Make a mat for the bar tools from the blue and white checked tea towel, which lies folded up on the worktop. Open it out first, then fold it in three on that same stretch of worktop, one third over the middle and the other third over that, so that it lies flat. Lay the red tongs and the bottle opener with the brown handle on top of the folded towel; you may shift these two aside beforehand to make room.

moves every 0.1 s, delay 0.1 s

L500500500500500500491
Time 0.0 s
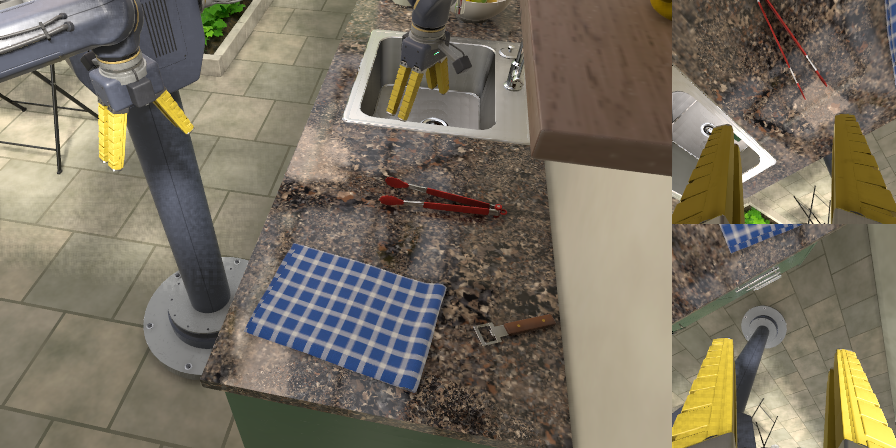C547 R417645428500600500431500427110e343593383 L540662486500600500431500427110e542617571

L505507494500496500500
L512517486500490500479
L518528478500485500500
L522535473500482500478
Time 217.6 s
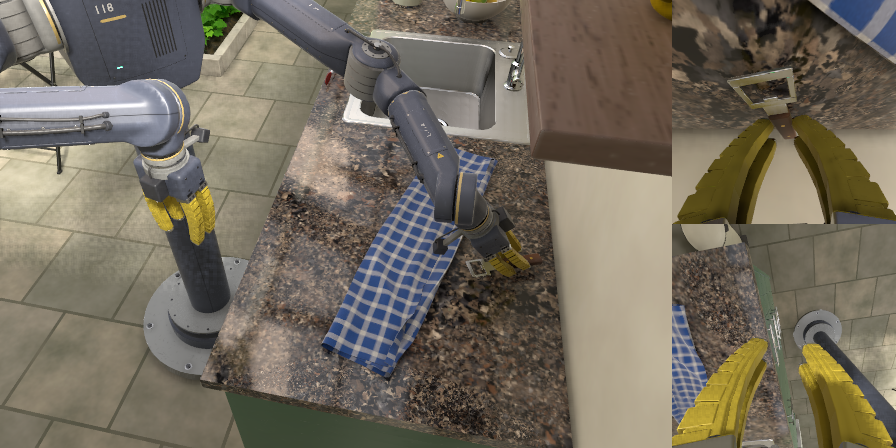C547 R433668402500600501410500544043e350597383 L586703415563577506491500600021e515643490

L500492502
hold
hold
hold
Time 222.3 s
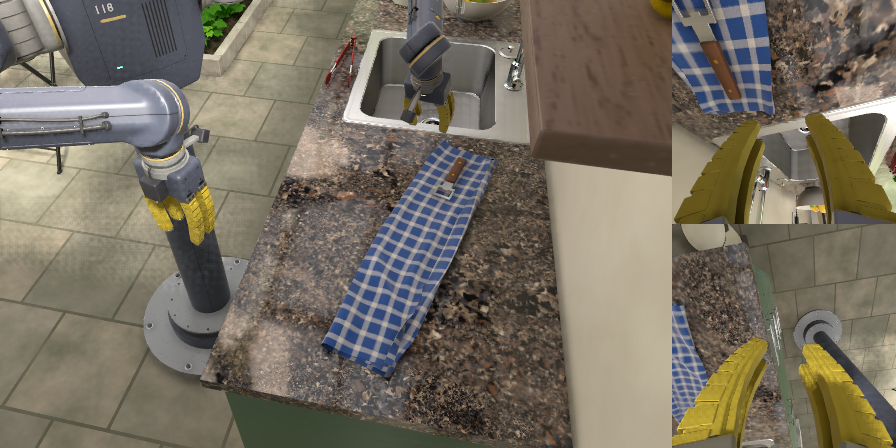C547 R433668402500600501410500544043e350597383 L552689512519594527410505544055e542624578

L470497550490495507505
L469499552492495506500
L469500553493495505503
L470501552494496504500
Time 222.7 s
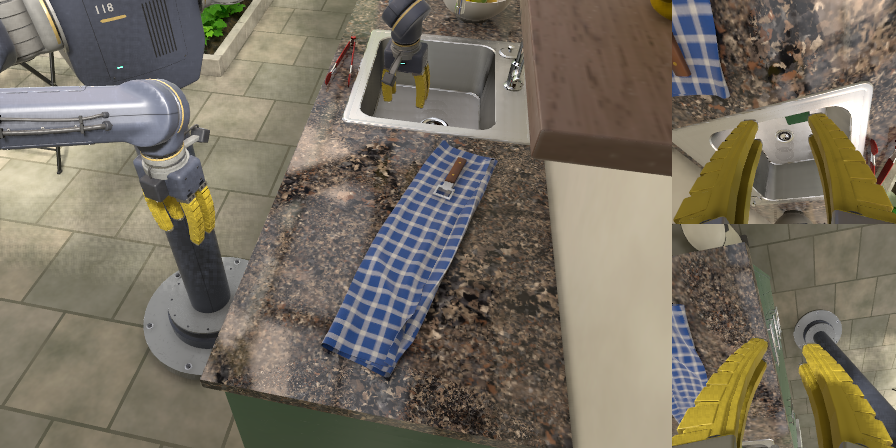C547 R433668402500600501410500544043e350597383 L538687534510599514407504537065e532624608

L470502553494496504500
L471502553494496504500
L472503553495496504504e446498559
L474504552496496504500e442502553
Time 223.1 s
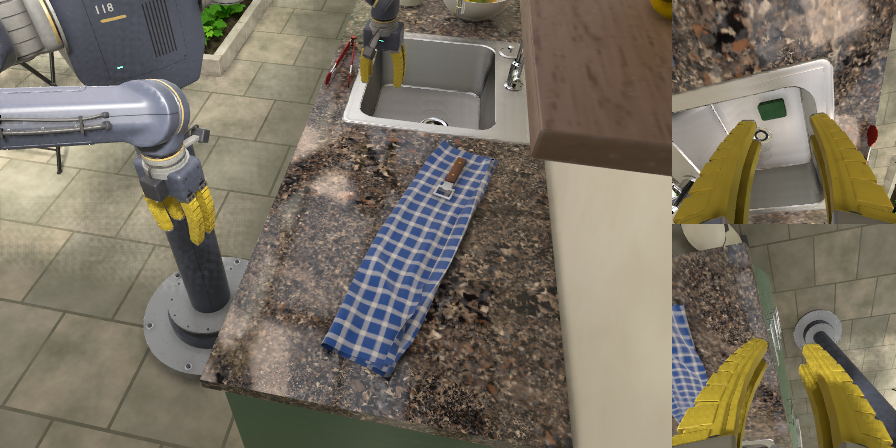C547 R433668402500600501410500544043e350597383 L525688556505600505405503531069e514621635

L477505551497496503500e440503548
L481506550498497502500e441502540
L484507548499497501500e442504534
L486509546e443506528
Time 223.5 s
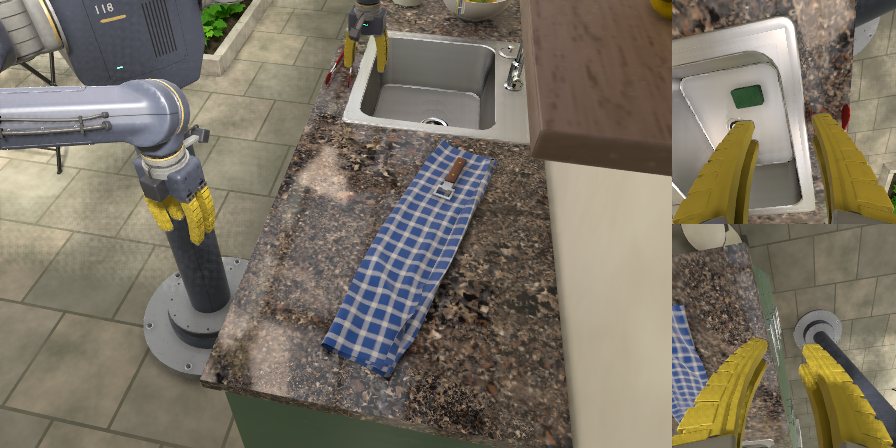C547 R433668402500600501410500544043e350597383 L516691578501600500403501526070e487622656

L487509546500498501500e444508524
L488509547500498501500e444509520
L488509547501498500500e444509516
L488509547501498500500e445510512
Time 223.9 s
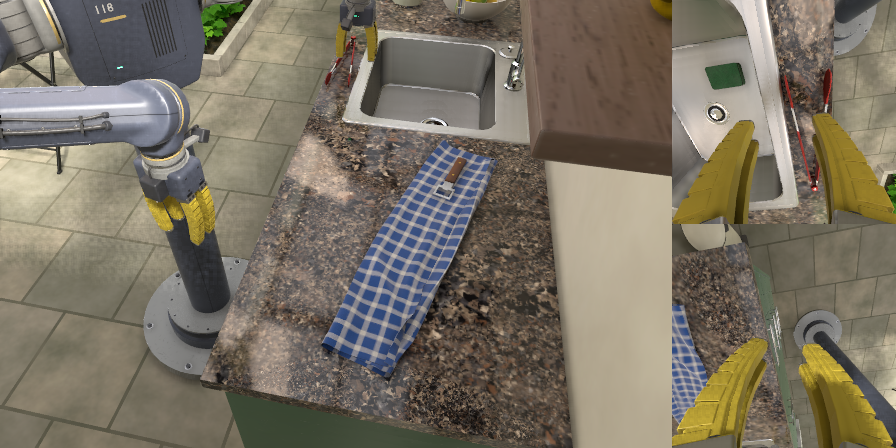C547 R433668402500600501410500544043e350597383 L510695598500600499403500523070e462626667

L489509546500498500500e448511508
L490508541500498500500e456510505
L491507533501498500500e466507502
L495504519
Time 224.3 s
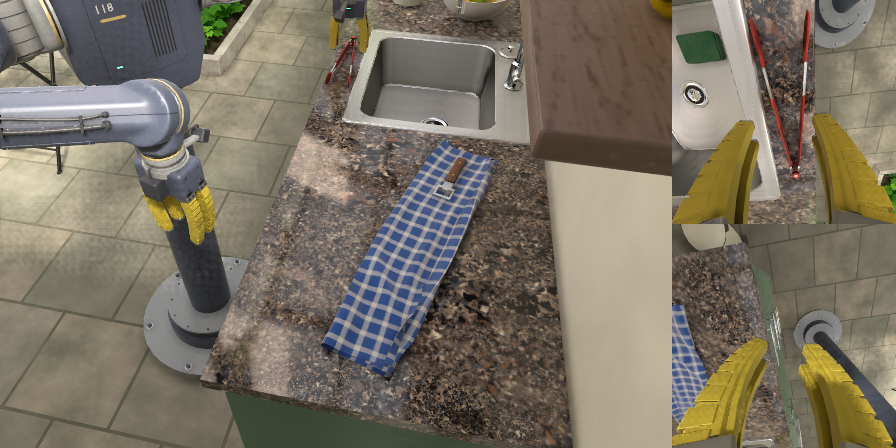C547 R433668402500600501410500544043e350597383 L505698617500600499402500520070e440631670

hold
hold
hold
L499510500500500500494e500503500
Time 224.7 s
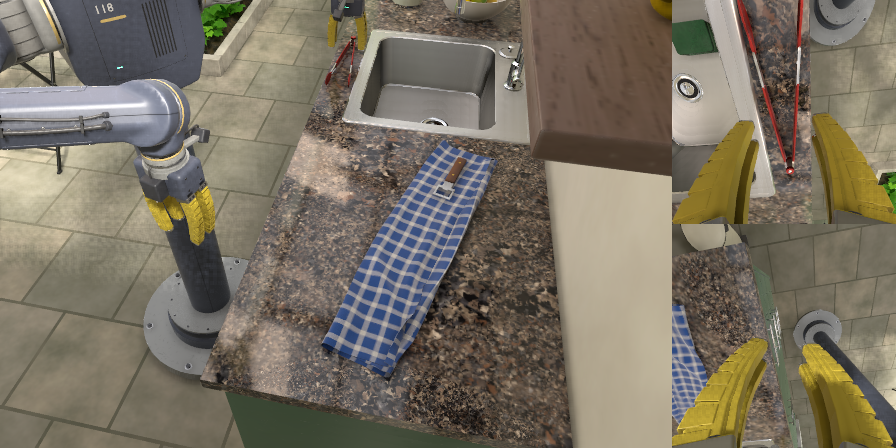C547 R433668402500600501410499544043e350597383 L504699620500600500402500520070e435632670

L498520499500500500493e500507499
L498523499e500509499
L499520499e500509499
L499516500e501506499
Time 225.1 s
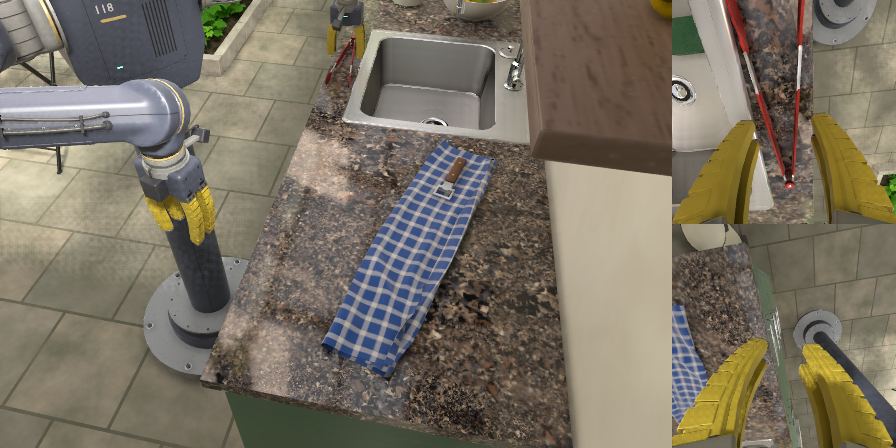C547 R433668402500600501410499544043e350597383 L504707619500600500402500520064e435634670

L500512500e501502500
L500507500e501500500
hold
hold
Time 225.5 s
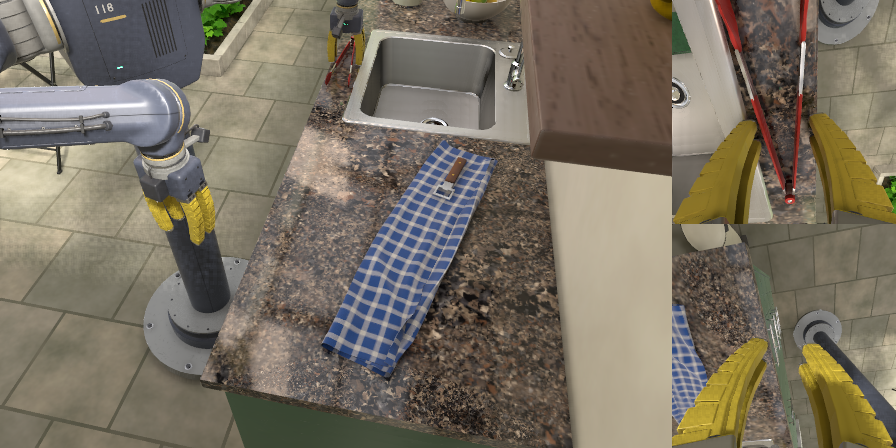C547 R433668402500600501410499544043e350597383 L504711619500600500402500520064e436636670

hold
L500500500500500500460
L500500500500500500460
L500500500500500500460
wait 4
L500500500500500500460
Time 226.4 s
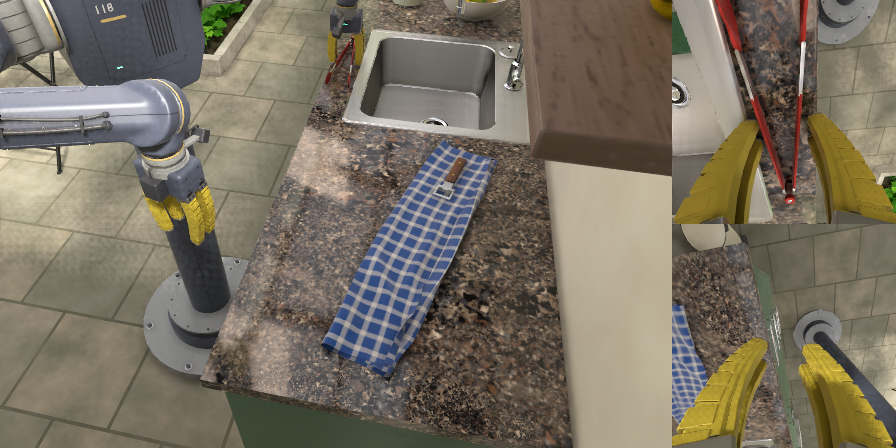C547 R433668402500600501410499544043e350597383 L504711619500600500402500520054e436636670

L500500500500500500460
L500500500500500500490
L500500499500500500490
L500500499500500500490
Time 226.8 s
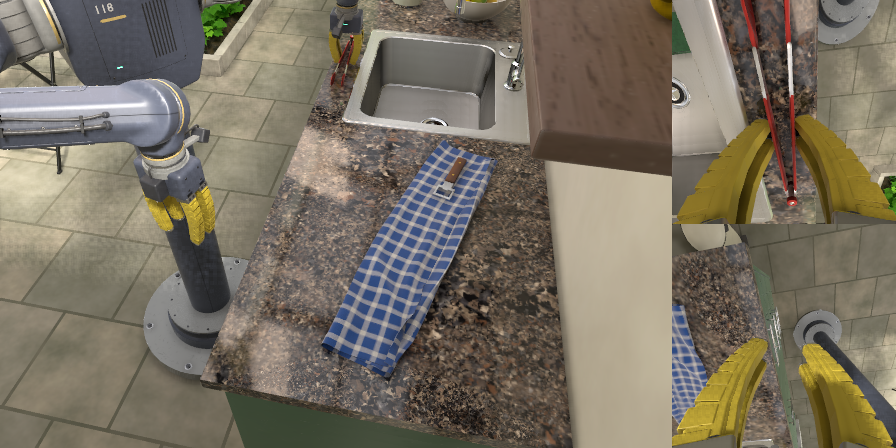C547 R433668402500600501410499544043e350597383 L504711619500600500402500520023e436636670

L500499500500500500490
L500499500500500500490
L500500500500500500490
L500500500500500500490
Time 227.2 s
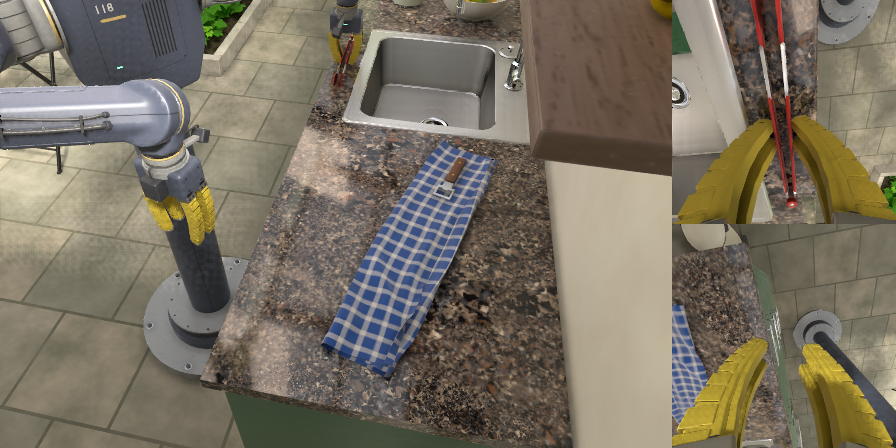C547 R433668402500600501410499544043e350597383 L504711619500600500402500520018e436636670

L500500500500500500490
L500499500500500500490
L500499500500500500493
L500500500500500500494
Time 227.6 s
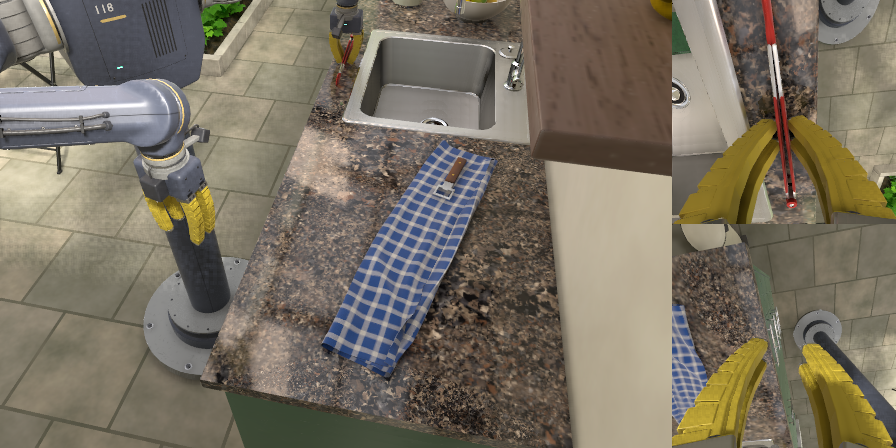C547 R433668402500600501410499544043e350597383 L504711619500600500402500520013e436636670

L500500500500500500492
L500500500500500500493
L500500500500500500493
L500500500500500500494
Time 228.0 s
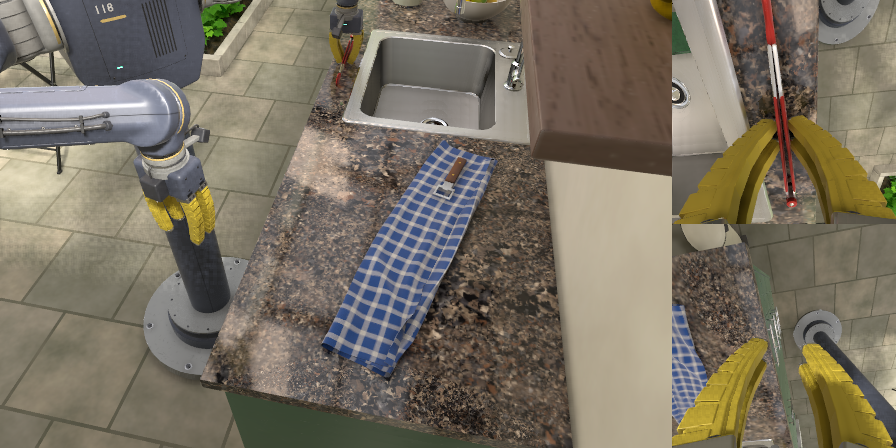C547 R433668402500600501410499544043e350597383 L504711619500600500402500520010e436635670

L500499500500500500495
L500499500500500500495
L500500500500500500495
L500500500
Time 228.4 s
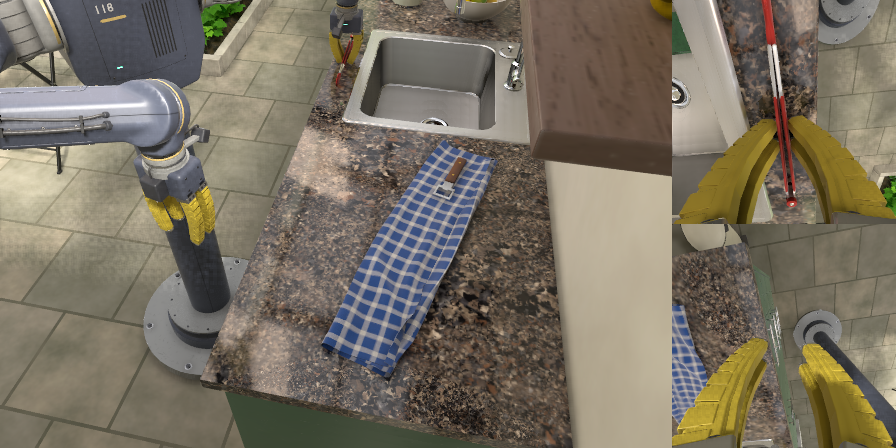C547 R433668402500600501410499544043e350597383 L504711619500600500402500520010e436635670

hold
hold
hold
L500494499
L501488498e505481502
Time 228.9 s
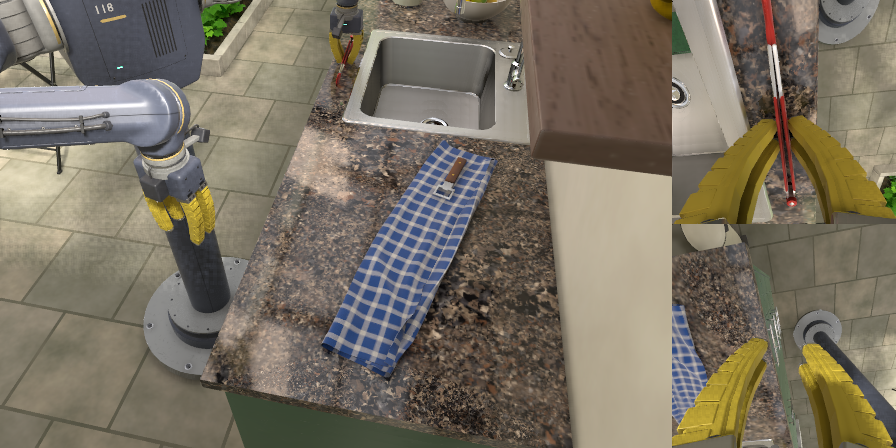C547 R433668402500600501410499544043e350597383 L504711619500600500402500520010e436635670

L502483497e509470502
L502482497e510466501
L502483497e508470500
L502486497e506477499
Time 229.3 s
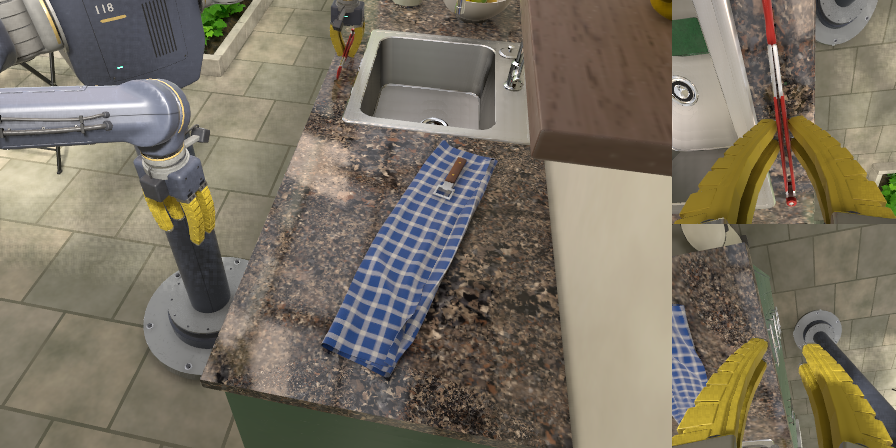C547 R433668402500600501410499544043e350597383 L504704618500600500402500520010e439624671

L501492498e503487499
L500497500
hold
hold
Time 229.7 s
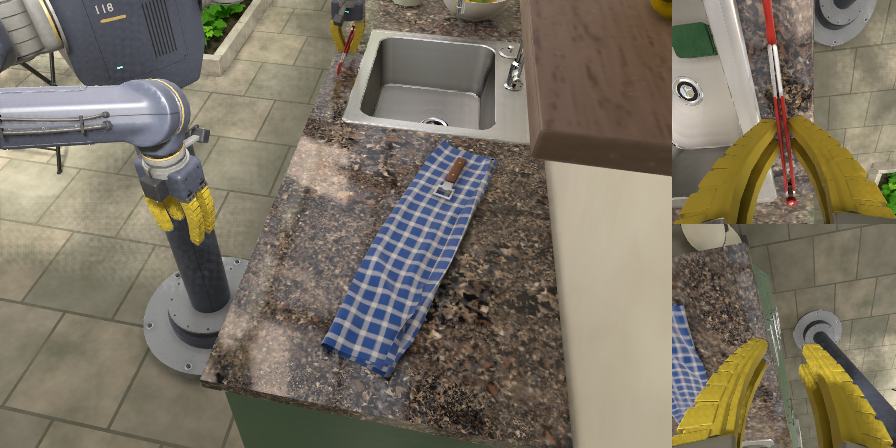C547 R433668402500600501410499544043e350597383 L505701617500600500402500520010e441618670

L504500488
L508499475500501500500
L511499465500502500500e539499494
L511498461499502500500e543502492
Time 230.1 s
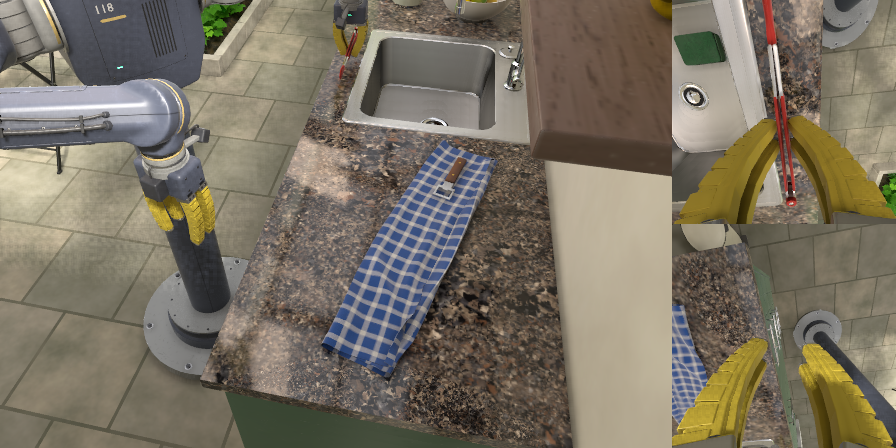C547 R433668402500600501410499544043e350597383 L507701611500600500402500521010e447617670

L512498459499502500500e547502489
L512498459e549501485
L512498459500502500500e549501483
L512499459500502500500e549502480
